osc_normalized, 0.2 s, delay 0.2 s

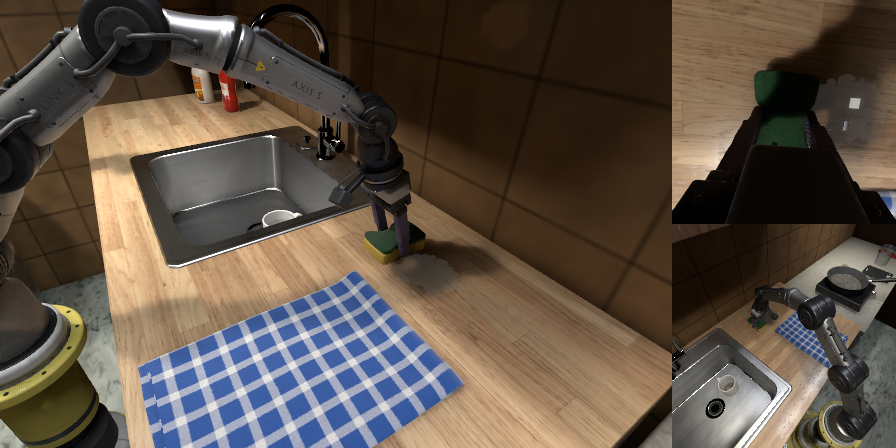R 580 -129 929, 27 0 -96, 0 -100 0, 48. Camera 215 -529 1320, 43 71 -56, 85 -52 0

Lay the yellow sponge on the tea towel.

[-0.001, -0.078, 0.006, 0.000, 0.000, 0.000, -0.16]
